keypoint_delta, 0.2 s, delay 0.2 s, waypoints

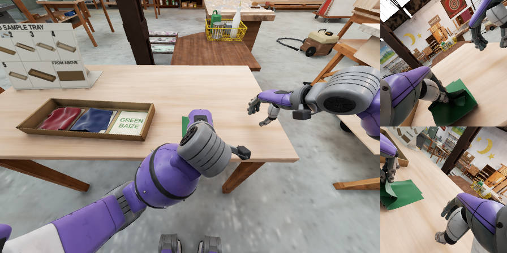R 238 334 307, -3 100 7, -39 -8 92, 40, tips 15 19 124, 21 74 126, 4 74 126, -13 75 122. L 40 350 256, 0 96 28, -2 28 -96, 0, tips 15 -43 125, 21 -55 127, 2 -52 126, -12 -47 122. Base. Camera 1275, 0 79 62, 100 0 0

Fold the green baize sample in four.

R500499500498501505502501496t500500500i500500500m500500500r500500500 L500490564498505445498514447t505462482i498524489m502511495r500500500 B500500500
